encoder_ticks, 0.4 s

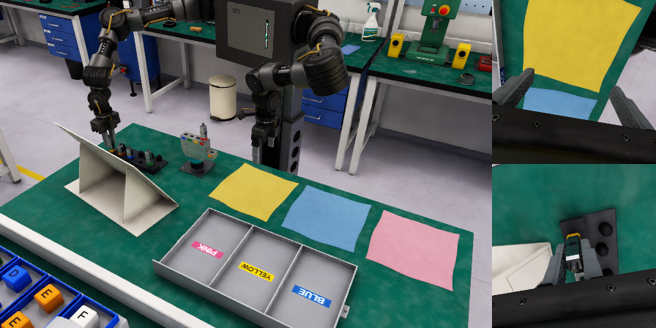R joints 85 36 -124 73 -53 6 30, 563 -386 74, 0 0 -100, -99 -17 0, 21. L joints 93 35 -117 137 -70 -16 109, 351 236 182, 0 0 -100, -98 -18 0, 110. Torso joints 888. Base. Camera 1250 853 924, -64 -49 -59, -62 79 1
3010,2461,639,2879,1443,2112,2391,21,3110,2441,720,3607,1249,1866,3290,110,888,0,0,2048

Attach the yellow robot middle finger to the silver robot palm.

3018,2466,640,2890,1437,2110,2393,0,3109,2441,720,3607,1249,1866,3290,110,888,0,0,2048
